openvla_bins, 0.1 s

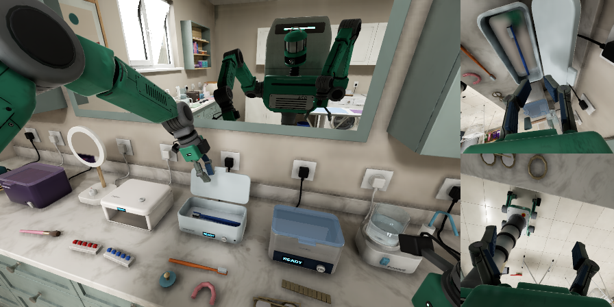R 225 252 220, 0 91 42, 96 12 -26, 116. L -73 74 657, 37 82 43, 27 -54 80, 26. Base. Camera 546, 0 -91 -42

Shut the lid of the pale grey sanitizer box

128 128 128 128 128 128 255 136 120 138 137 124 131 57 128 128 128
